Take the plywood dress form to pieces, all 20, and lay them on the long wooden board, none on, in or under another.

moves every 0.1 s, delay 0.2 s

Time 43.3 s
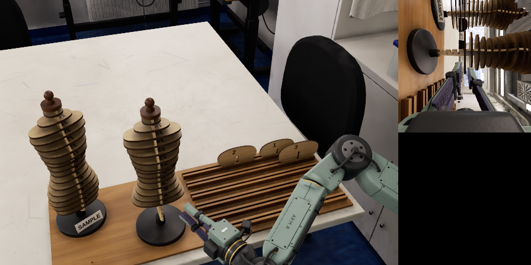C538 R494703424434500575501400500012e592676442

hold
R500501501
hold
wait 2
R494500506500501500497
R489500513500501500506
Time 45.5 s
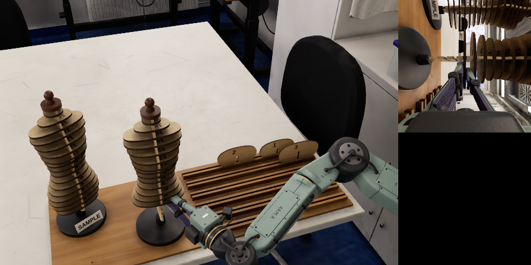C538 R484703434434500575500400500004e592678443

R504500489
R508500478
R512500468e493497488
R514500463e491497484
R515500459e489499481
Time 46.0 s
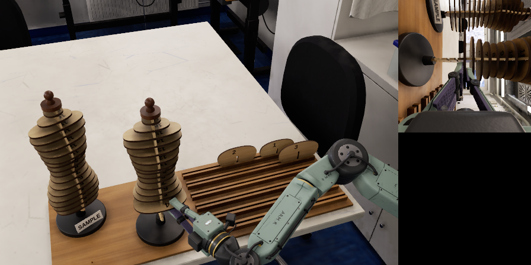C538 R487703426434500575500400500004e590677440

R517500460e490500483
R524500475495500498500e499497497
R531501494489500496500e510496515
R532500507485501495500e517496525
R529500513483501494500
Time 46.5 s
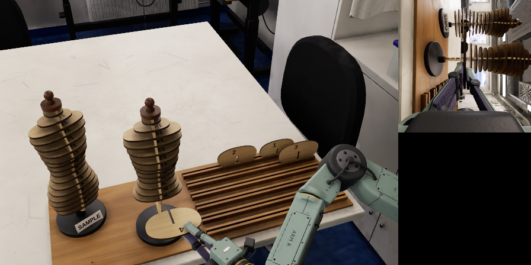C538 R499704410433508574497400508004e589676437

R526501516483501494500
R525501518482501494500
R525500521482501494500
R525500522482501494500
R524500524482501494500e530508530
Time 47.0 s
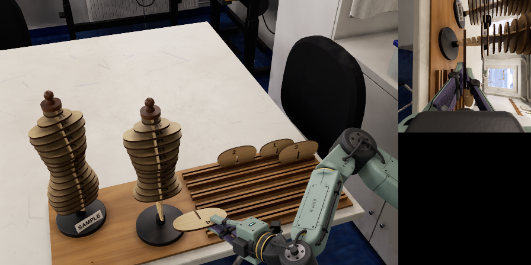C538 R515704418437539567486409540004e602678454

R523500525483501494500e534500528
R524499526483501494500e538496526
R524499527482501494500e538505526
R523499529482500494500e536516525
R522499532483500494500e535518522
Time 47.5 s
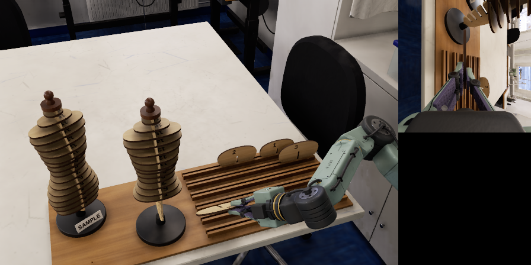C538 R528704431443565550478429567004e620680469

R522499534483501494500
R521498534483501494500
R520498538483501494500
R520499541483501494500
R519499543483500494500
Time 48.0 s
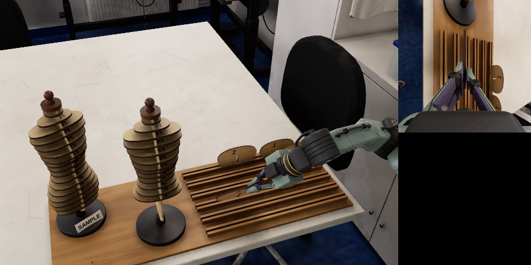C538 R540703450452584525472458587004e638691479

R519500546482500494500e521511506
R517501547484501494500e522496504
R514501548486501495500e516493502
R512504551489501496500e509500502
R509509550492501497500e503505501
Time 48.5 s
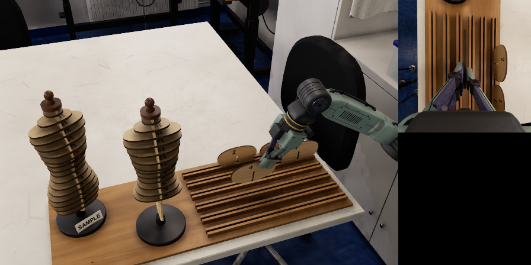C538 R550703475461592497470491595004e650695481

R505515539496500498500e501507501
R501519526499500499500e501509501
R499517514
R499514506
R498507507
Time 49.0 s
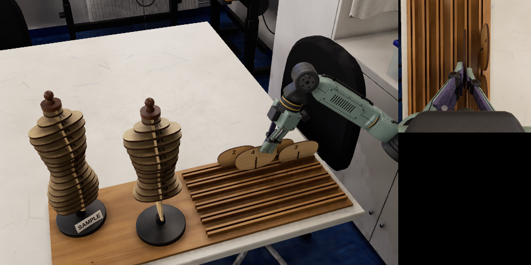C538 R553711494464593488470500595004e651699482

R497504511
R497506506
R499506500
R501508497
R501509497
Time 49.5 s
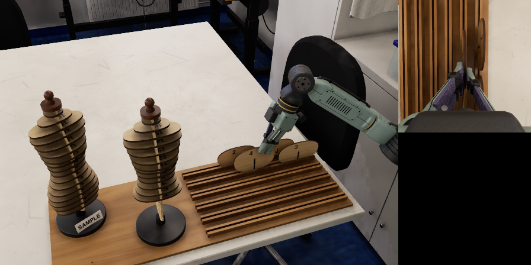C538 R552714496465593488470501595004e650700482

R501506498
hold
hold
hold
R499501499500500500514
R499501499500500500506
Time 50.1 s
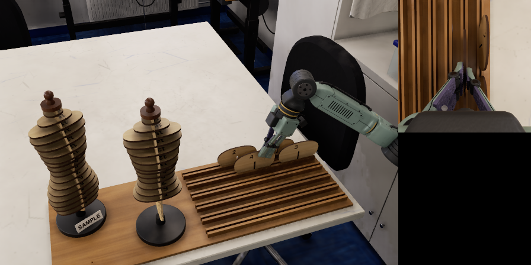C538 R553716495464593489470500595004e652702482

R500501500
hold
R502494501
R505485502
R501478495502500500500
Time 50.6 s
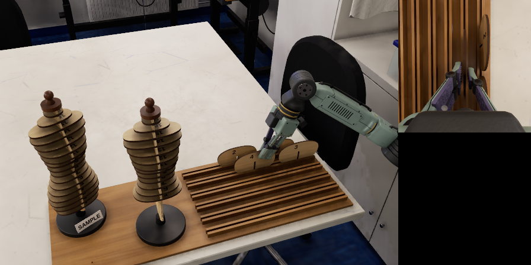C538 R553716495464593489470500595012e652702482

R491476482506500502500e496484498
R481480472511500504500e495484498
R478488471515500505500
R477493472517499506500
R476497472518499506500
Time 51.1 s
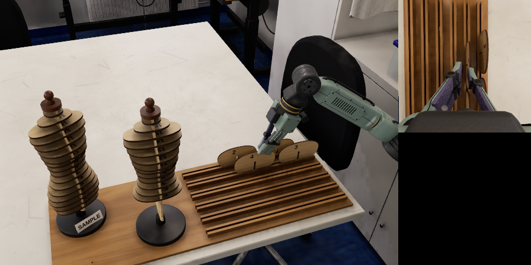C538 R548705487460592500471487595012e650694481

R476497472518500506500
R477497472517500506500
R478498472517499506500e486487495
R478498472517499507500e485486494
R478498472517499507500
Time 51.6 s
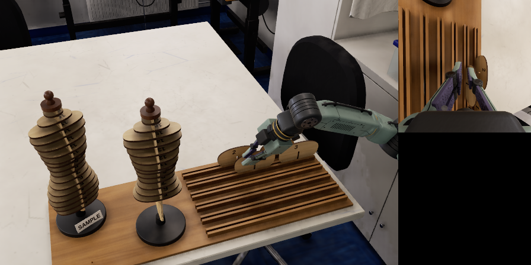C538 R535703472451582530473453584012e643689479

R477498471517500506500
R478498471517500506500
R478498471518499506500
R479499471518499506500
R479499471517500506500e469485480
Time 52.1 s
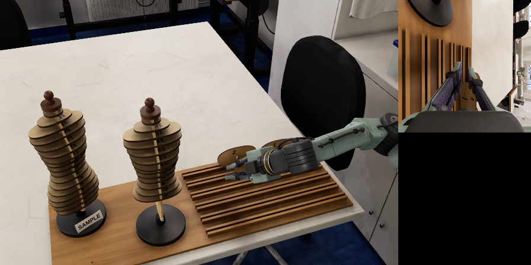C538 R523702456442561554480425563012e629682473

R478498470517500506500
R479497471518500506500
R479498471518499506500
R479498470517499506500
R478497469517500506500e467495468
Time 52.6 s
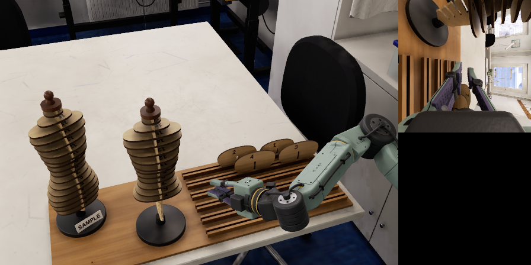C538 R510701440436533570489407534012e611676461

R477496469518500506500e468495466
R476496475516499506500e473499469
R475497485510499504500
R479497493506500502500
R489499500
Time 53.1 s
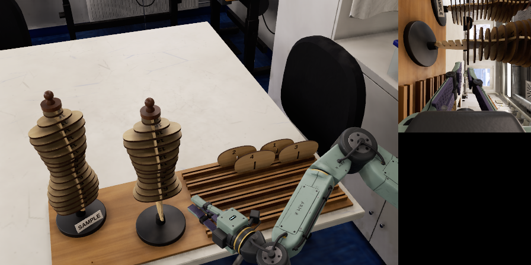C538 R497700425434503575499400503012e595675444

R496500502
R499501502500499500500
hold
hold
hold
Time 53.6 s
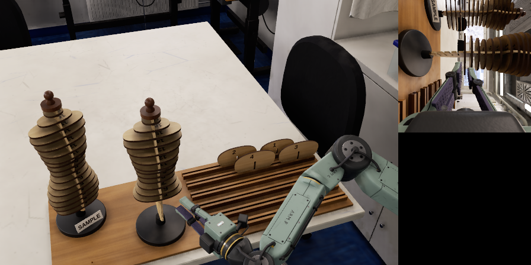C538 R493699425434500575500400500012e593676443

R495500506500500500497
R489499512500500500506
R486500516
R486500516e500501501
R487500515e500500501
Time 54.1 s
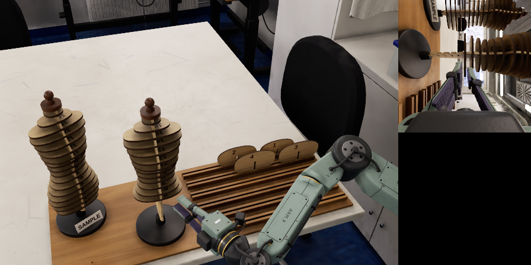C538 R490699428434500575500400500008e593677443

R489499512e500501501
hold
R499500502
hold
R500500500
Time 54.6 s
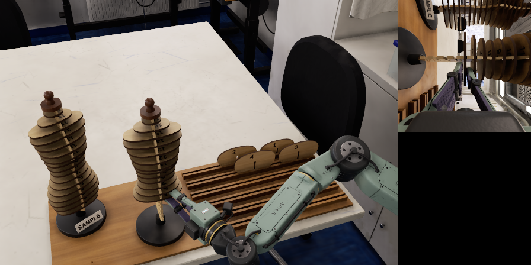C538 R484699434434500575500400500008e593677444

hold
R500500500500500500492
hold
R500500500
hold
